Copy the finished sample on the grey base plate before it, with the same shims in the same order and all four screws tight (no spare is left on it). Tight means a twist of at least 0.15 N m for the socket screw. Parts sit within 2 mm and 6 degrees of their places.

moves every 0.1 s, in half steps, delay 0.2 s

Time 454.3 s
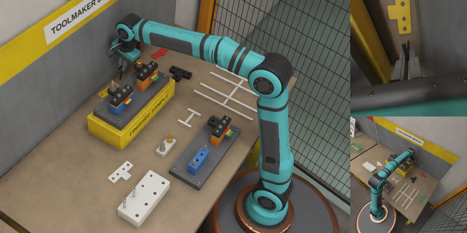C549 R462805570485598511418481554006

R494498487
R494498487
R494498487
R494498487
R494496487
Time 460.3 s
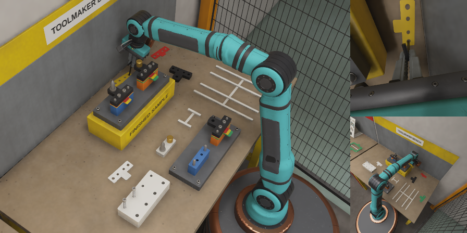C549 R472808581484598511418481554006

R520500516
R520500516
R523500516
R523500516
R523500516
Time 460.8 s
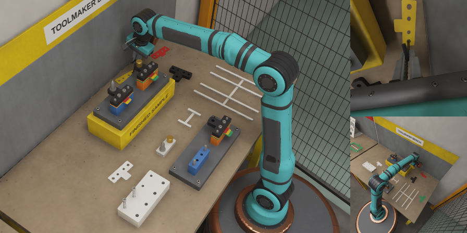C549 R476808585484598511418481554006

R521500517
R522498519
R522498519
R523498516
R523498516
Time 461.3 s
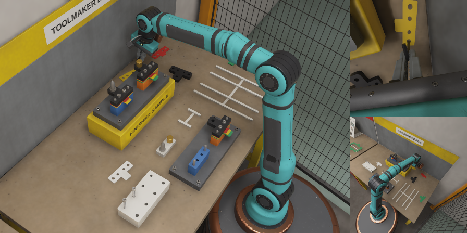C549 R481808589484598511418481554006

R523498516
R521498517
R521498517
R521498517
R521498517
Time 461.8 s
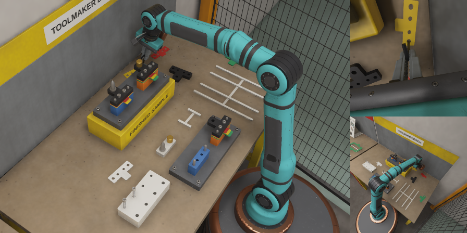C549 R485808593484598511418481554006

R521498517
R521498517
R518498512
hold
hold
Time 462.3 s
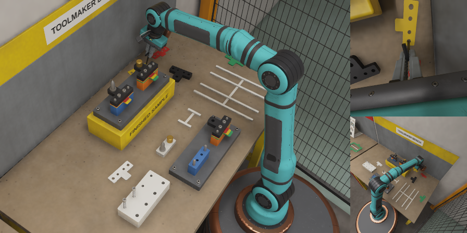C549 R489808597484598511418481554006

hold
R503498501
R508498505
R513498508
R516498513
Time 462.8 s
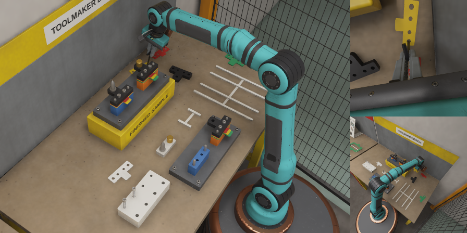C549 R491808598484598511418481554006

R517498515
R517498515
R516498513
R512498511
R509498511
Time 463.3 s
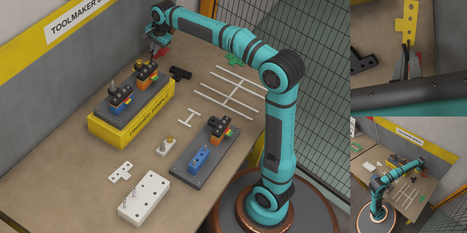C549 R494808602484598511418481554006

hold
hold
hold
hold
R502488496
R507476496
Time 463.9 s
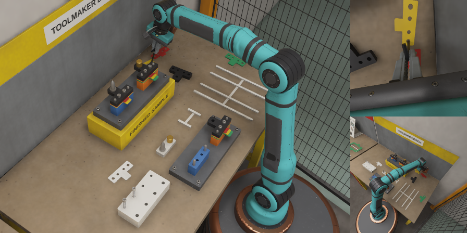C549 R495808604484598511418481554006

R514460488
R527450480499500498500
R552452466498500497500
R579458453497500495500
R602462441496500493500
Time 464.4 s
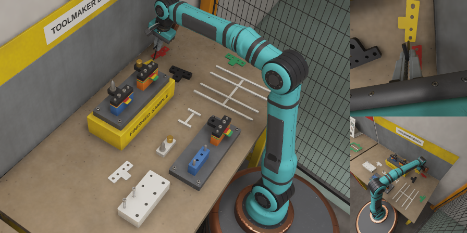C549 R498802602485598511418482554006

R615462435495500492500
R618464435493502490500
R618464435493500490500
R616466433493500490500
R617464430493500490500
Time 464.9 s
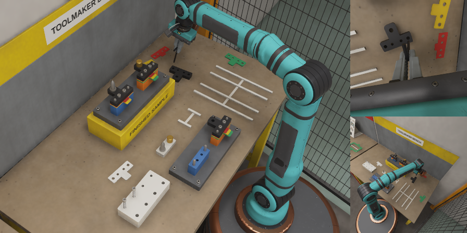C549 R521794589490599507417488555006

R616462426493500490500
R614460423493500490500
R599462411496500491500
R573468397496500491500
R533476383
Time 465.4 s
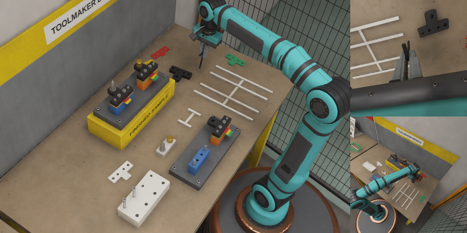C549 R547786574496600503417496555006

R495484372
R465494367
R452498366
R450500370
R451500372
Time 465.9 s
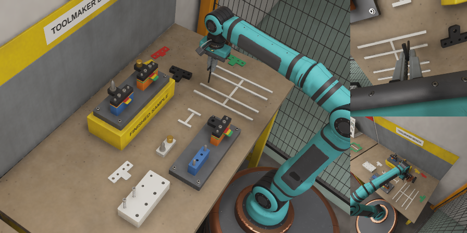C549 R549783547500600502417499555006

R452498373498500501500
R451498372
R451496372
R448494371
R447494372
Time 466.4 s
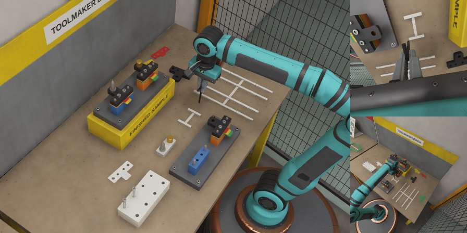C549 R539783519501600503417499555006

R445494373499500498500
R446496375
R447498372
R448500371
R449500368
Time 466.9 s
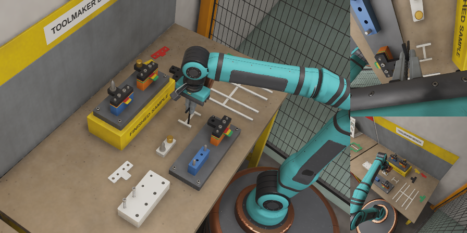C549 R527782492502600504417499555006

R447502369
R447502369498500501500
R449504373
R450506377
R455512388
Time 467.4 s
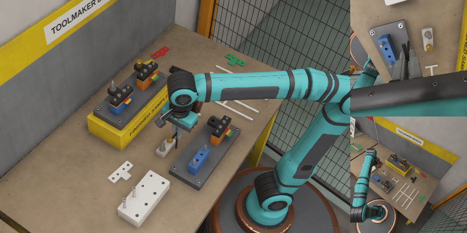C549 R515783464501600504417499555006

R462518403
R475534430
R487548456
R497554478
R504546488
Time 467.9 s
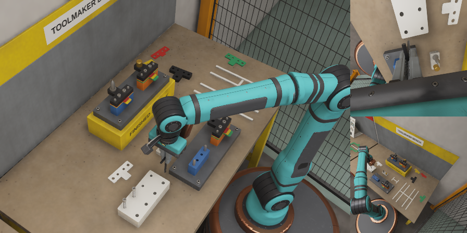C549 R507787443501600504417499555006

R506532494500500500500
R503520498
R503510501
hold
hold
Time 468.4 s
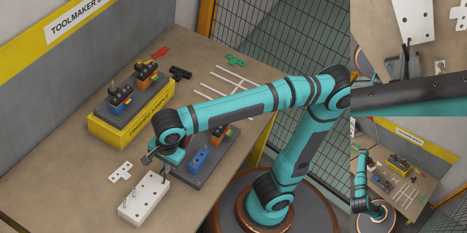C549 R507796441502600503417500555006

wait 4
R504498502
hold
hold
hold
R500498500
R497500499
R496500498
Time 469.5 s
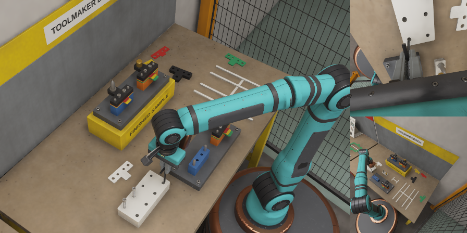C549 R507797441502600503417500555006

R496502498
hold
hold
hold
hold
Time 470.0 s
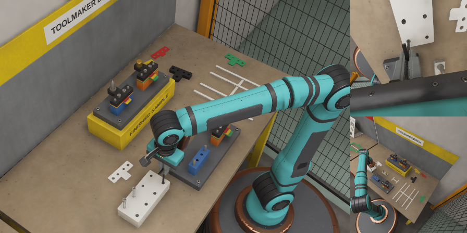C549 R506797441502600503417499555006

R500500500
R500502500
R500506500
R503506501
R503508501
R503508501
R503508501
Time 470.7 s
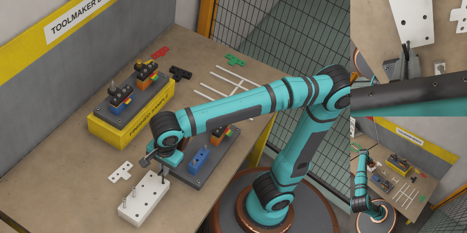C549 R506799441502600503417500555006

R503508501
R503508501
R503508501
R503508501
R501508502
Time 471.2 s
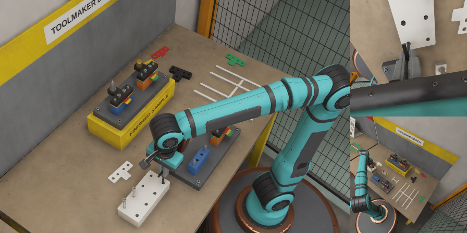C549 R506801441502600503417500555006

R501508502
R501508502
R503508501
R503506501
R504506499
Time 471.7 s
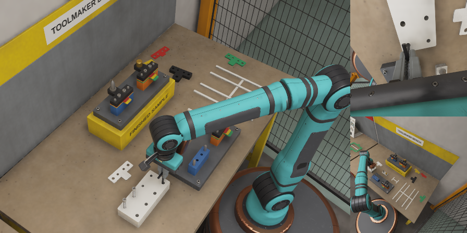C549 R506803441502600503417500555006

R504506499
R503506501
R501508502
R501510502
R502510499
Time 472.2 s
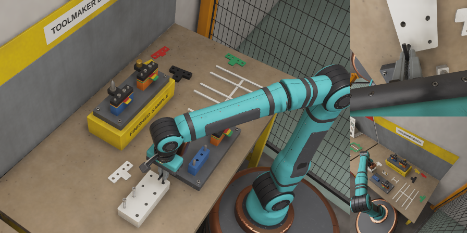C549 R506805441501600503417499555006

R503510498
R502510499
R503498501
hold
hold
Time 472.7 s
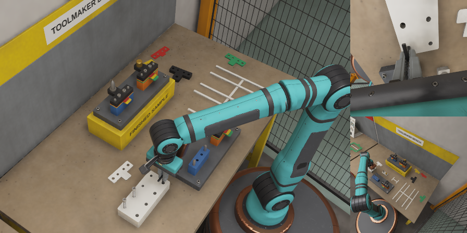C549 R506807441501600503417499555006

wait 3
R502498499500500500540
R502498499500500500540
R502498499500500500540
R503498501500500500525
hold
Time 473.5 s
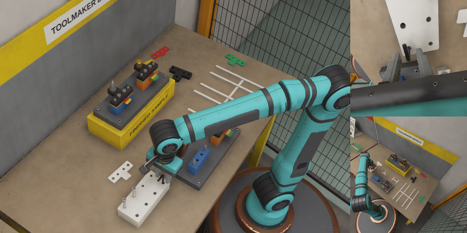C549 R506807440501600503417499555041

hold
R501496502
R501490502
R500480500
R503462501
R507442503
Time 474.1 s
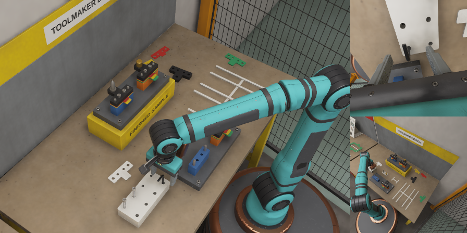C549 R506807440502600503417500555066

R513434520
R525438546
R535454578
R542474604
R549490621
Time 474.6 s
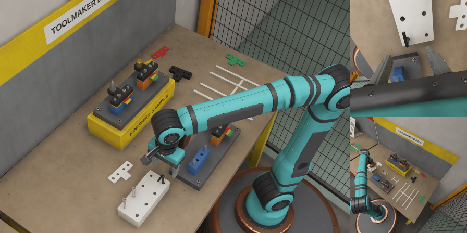C549 R507796443502600503417500555066

R553500628
R556502628501500502500
R554498629
R556498628501500502500
R559498629
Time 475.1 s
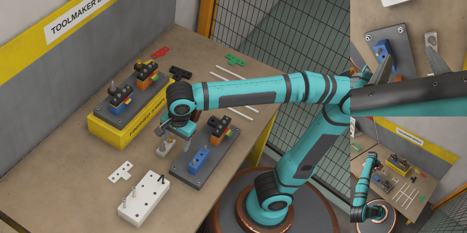C549 R518793469501600502417500555066

R561500630
R558500632
R554500630
R549500626502500499500
R549500626
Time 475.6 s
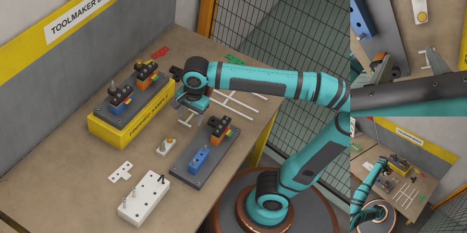C549 R530793497500600501416499555066

R552498626
R556500629
R557502630501500502500
R557504630
R558502632
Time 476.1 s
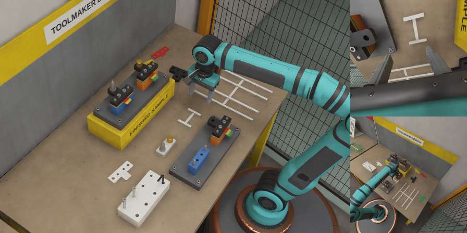C549 R541793525500600501416500555066

R551502632502502499500
R534506633502504499500
R497512626502506499500
R454520615502510499500
R414526598502514499500
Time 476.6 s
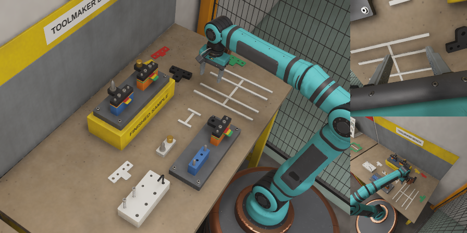C549 R552794554499600500417499556066

R392528579502516499500
R381524568502516499500
R380522564503516500500
R381524564501516502500
R386528561501516502500
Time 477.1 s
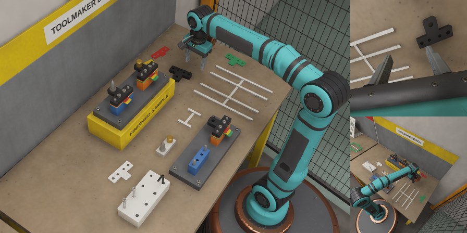C549 R534799576500600500423500563066

R388530561501516501500
R388530560501514501500
R391528555501514501500
R398528549500512503500
R412530534500510503500
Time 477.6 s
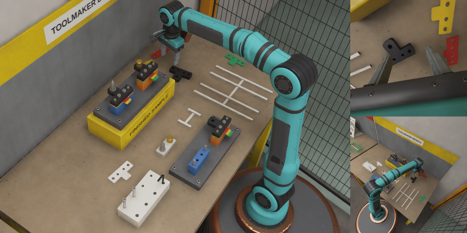C549 R509806590501600501431500572066

R430534516
R446534501
R461532493
R471524494500500500500
R481516495
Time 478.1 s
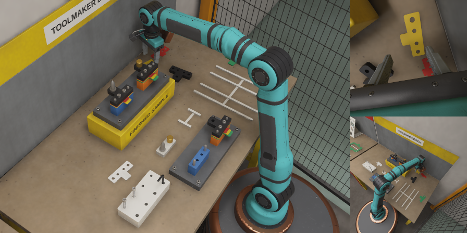C549 R490813597500600501436499577066

R487508497
hold
R500498497
hold
hold
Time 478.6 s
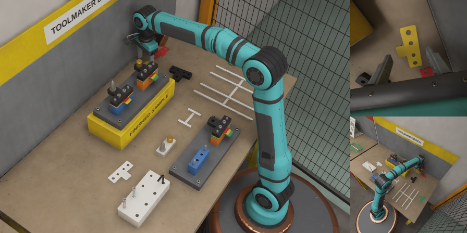C549 R485817596500600501436500577066

hold
hold
hold
R499496494
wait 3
R501500498
R506506499
